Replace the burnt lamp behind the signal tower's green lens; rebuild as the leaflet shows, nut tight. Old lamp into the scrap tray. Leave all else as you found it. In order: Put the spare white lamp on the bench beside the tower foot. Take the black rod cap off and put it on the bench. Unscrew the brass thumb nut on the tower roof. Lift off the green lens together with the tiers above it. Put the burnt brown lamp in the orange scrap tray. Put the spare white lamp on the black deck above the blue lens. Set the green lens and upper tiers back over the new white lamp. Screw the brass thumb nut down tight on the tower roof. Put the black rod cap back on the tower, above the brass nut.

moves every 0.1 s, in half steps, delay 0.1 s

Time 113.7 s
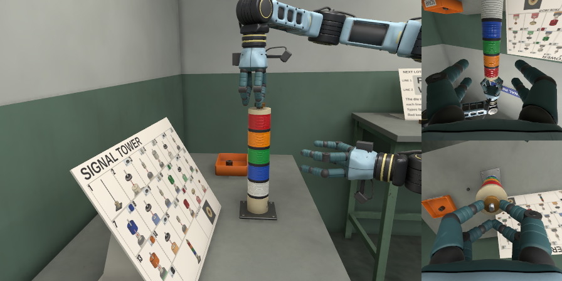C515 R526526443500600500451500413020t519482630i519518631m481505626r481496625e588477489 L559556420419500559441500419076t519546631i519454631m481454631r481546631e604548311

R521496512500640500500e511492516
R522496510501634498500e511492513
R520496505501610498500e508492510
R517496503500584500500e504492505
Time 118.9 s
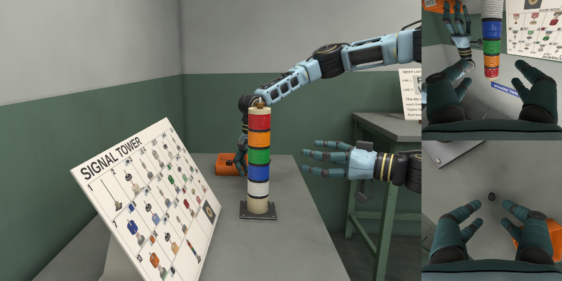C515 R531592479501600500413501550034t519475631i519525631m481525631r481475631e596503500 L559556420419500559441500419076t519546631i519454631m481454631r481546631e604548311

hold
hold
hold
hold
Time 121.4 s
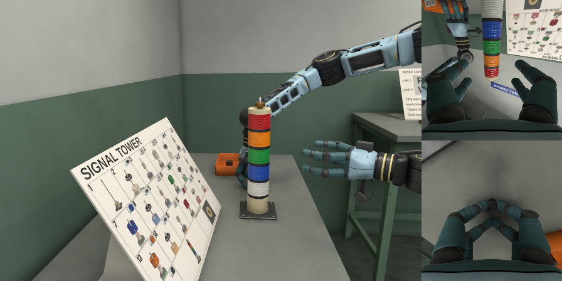C515 R531599480500600500413500549011t519488631i519514631m481507628r481495628e596507498 L559556420419500559441500419076t519546631i519454631m481454631r481546631e604548311

hold
R501478498
R501454498
R501416494500502500500
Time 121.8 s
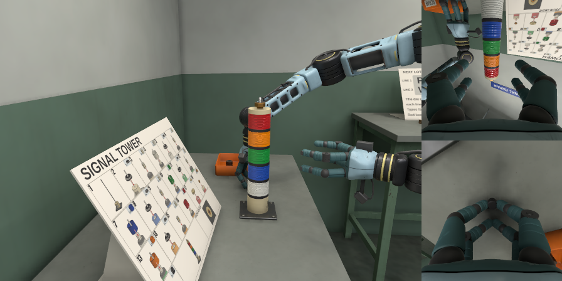C515 R531597480500600500413500549010t519488631i519514631m481507628r481495628e596506500 L559556420419500559441500419076t519546631i519454631m481454631r481546631e604548311

R504384489497506501500e515444530
R504356481497510501500e515434530
R505340475496512500500e517430526 Le500500500
R506332474496512500500e517436519
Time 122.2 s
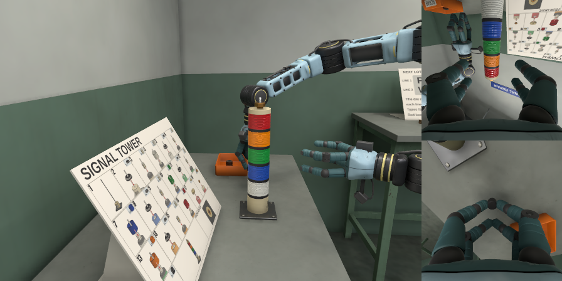C515 R531575477499600499415500553010t519488631i519514631m481507628r481495628e600496505 L559556420419500559441500419076t519546631i519454631m481454631r481546631e604549311

R506328471497512498500e513432510
R507330469498512499500
R506332462498510499500
R506332450499508497500
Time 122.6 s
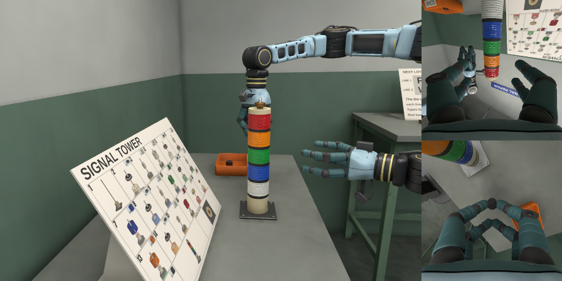C515 R532546472498600497419500559010t519488631i519514631m481507628r481495628e602485507 L559556420419500559441500419076t519546631i519454631m481454631r481546631e604549311

R506336439
R508346423504498498500e471436458
R506360411505494499500e465434445
R505388405508488498500
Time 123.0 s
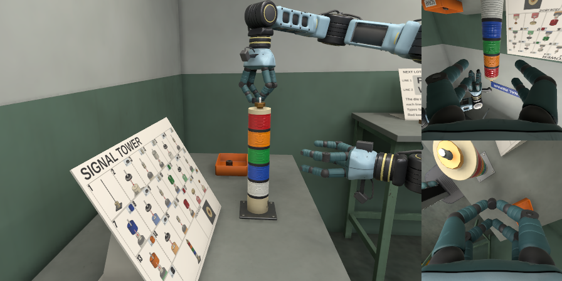C515 R533520461498600498419500559010t519488631i519514631m481507628r481495628e599474501 L559556420419500559441500419076t519546631i519454631m481454631r481546631e604549311

R503422409506486497500
R500470421504484498500i501484493m500493497
R497508438498484499500i501484493
R497534461i501484493
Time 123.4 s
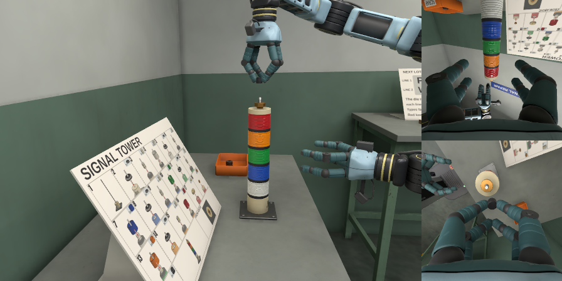C515 R533512447500600501415499552010t519488631i519514631m481507628r481495628e593470492 L559556419419500559441500419076t519546631i519454631m481454631r481546631e604549311

R499540481497492501500i501484493
R503530495i501484493
R503516499i501484493
Ri502484493
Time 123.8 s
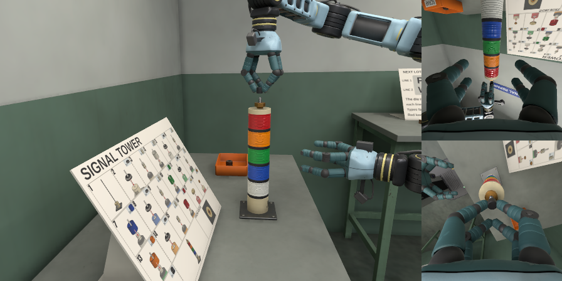C515 R532517445500600500413500549010t519488631i519514631m481507628r481495628e592472492 L559556420419500559441500419076t519546631i519454631m481454631r481546631e604548311

Ri502484493
Ri502484493
Ri502484493
Ri502484493
Ri502484493
Ri502484493
Ri502484493
Ri502484493
R503500499i502484493
R504504498i502484493
R504508498i502484493
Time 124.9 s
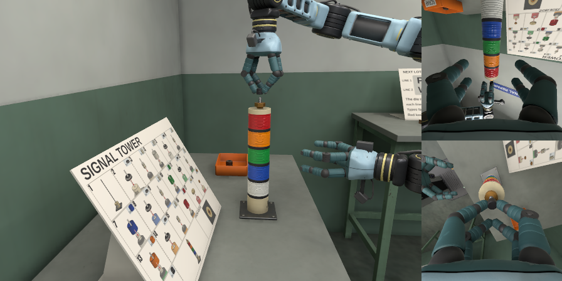C515 R532518445500600500413500549010t519488631i519514631m481507628r481495628e592472492 L559556420419500559441500419076t519546631i519454631m481454631r481546631e604548311

R504512498i502484493
R503514499i502484493
R503514499t499509496i502484493
R503510499i502484493
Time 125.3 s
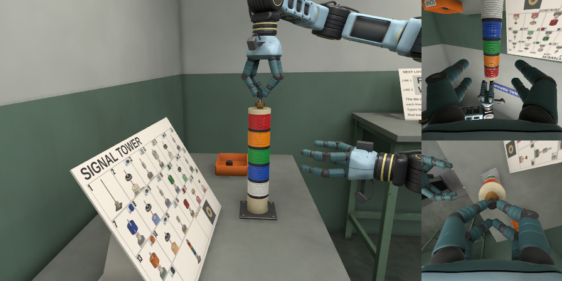C515 R532520445500600500413500549010t519488631i519514631m481507628r481495628e592473493 L559556420419500559441500419076t519546631i519454631m481454631r481546631e604548311

Ri502484493
Ri502484494
Ri502484493
Ri502484493
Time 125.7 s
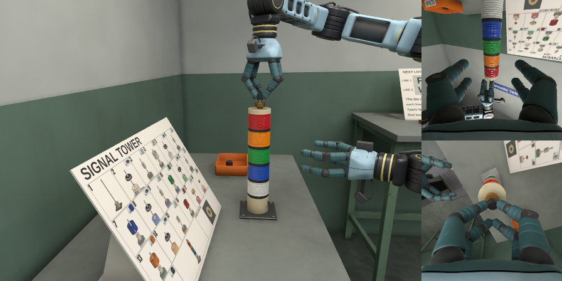C515 R532521445500600500413500549010t518488631i519514631m481507628r481495628e592474493 L559556420419500559441500419076t519546631i519454631m481454631r481546631e604548311

Ri502484493
R503502499t500519490i502469482m500479487r500521486
R503506499t501531480i501455464m500465471r500535470
R503512499t501535475i501451453m500460461r500540460
R503514499i501451452
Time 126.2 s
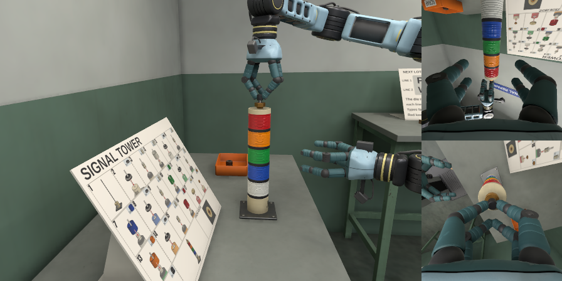C515 R533521445499600500413500549008t519489629i519514631m481506628r481497627e592474493 L559556420419500559441500419076t519546631i519454631m481454631r481546631e604548311

R503516499i501451452
R501518498t499533477i501451453r500538461
R501516498i501451453e498498496
hold
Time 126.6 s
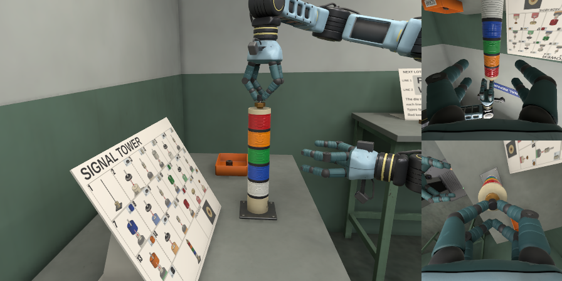C515 R533522445499600499413499549008t518490629i519514631m481506628r481497627e592474493 L559556420419500559441500419076t519546631i519454631m481454631r481546631e604548311

hold
hold
hold
R502510501t501518491i501469482m500476484r500523484
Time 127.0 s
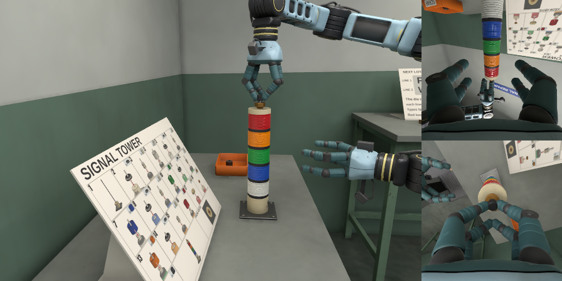C515 R533522444498600499413499549008t517490629i519514631m481506628r481497627e592474493 L559556420419500559441500419076t519546631i519454631m481454631r481546631e604548311

R502506501t501500500i500501500m500499500r500499500
R502502501t500498500i500502500m500502500r500498500
R500498500t500496500i500504500m500504500r500496500
R500494500t500489501i500510500m500512501r500487501
R503490499t500487501i500510500m500514502r500485502
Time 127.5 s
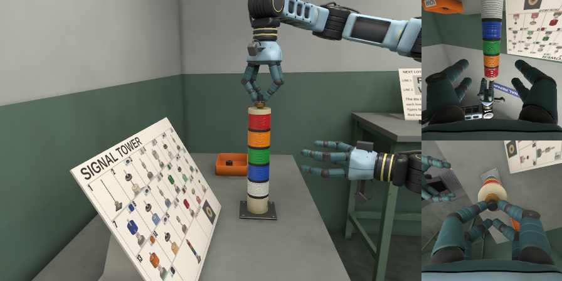C515 R532523445499600500413500549016t518485630i519517631m481509628r481493628e592474493 L559556420419500559441500419076t519546631i519454631m481454631r481546631e604548311

R504476498t501490501i500507500m500513502r500486502
R505460499t501496501r500491502
R516446500m500505501r500494501
R535442504t500501500
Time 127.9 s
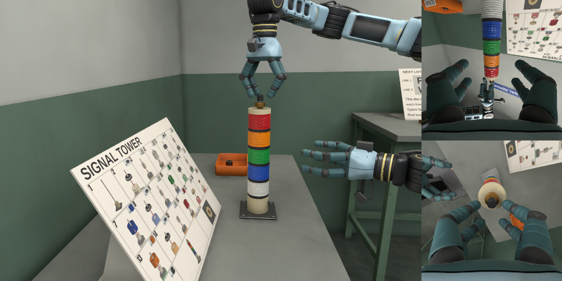C515 R533518445500600500413500549035t519474631i519525631m481523630r481478630e592472492 L559556420419500559441500419076t519546631i519454631m481454631r481546631e604548311

R569452508
R604466512
R624480515e562492564
R625486516
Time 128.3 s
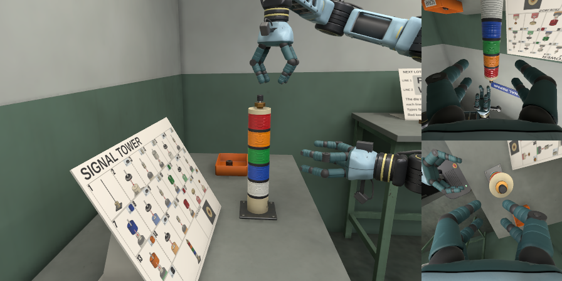C515 R544511446499600500413499549034t518475631i519525631m481524631r481476631e600470501 L559556419419500559441500419076t519546631i519454631m481454631r481546631e604548311

R604490512
R577494508
R544498505
hold
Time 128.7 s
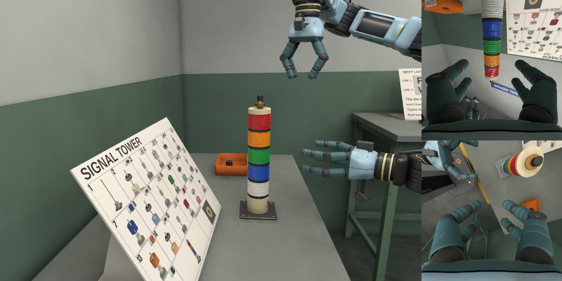C515 R561509448498600500413498549034t518475631i519525631m481524631r481475631e608470507 L559556420419500559441500419076t519546631i519454631m481454631r481546631e604548311

hold
hold
hold
hold
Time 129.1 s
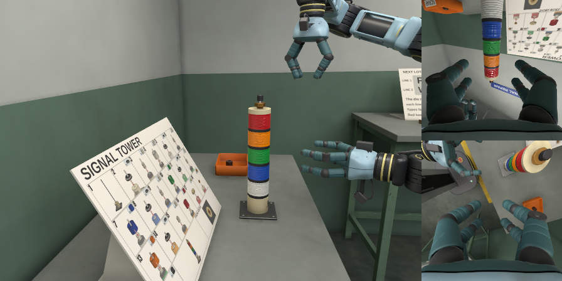C515 R562509448499600500413500549034t518475631i519525631m481524631r481475631e608470508 L559556420419500559441500419076t519546631i519454631m481454631r481546631e604548311

hold
hold
hold
hold
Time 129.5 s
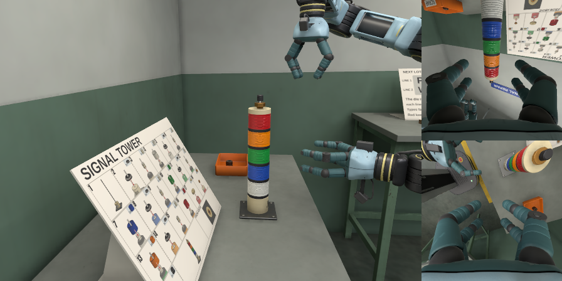C515 R562509448500600500413500549034t518475631i519525631m481524631r481475631e608470508 L559556420419500559441500419076t519546631i519454631m481454631r481546631e604548311

hold
hold
hold
hold
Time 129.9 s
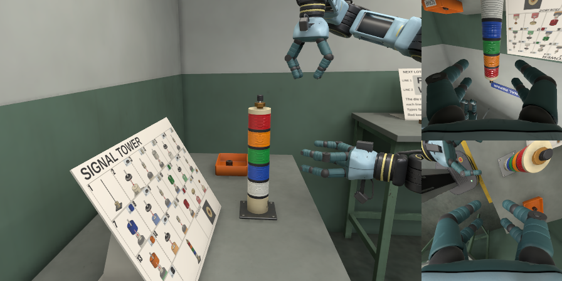C515 R562509448500600500413500549034t518475631i519525631m481524631r481475631e608470508 L559556420419500559441500419076t519546631i519454631m481454631r481546631e604548311

done
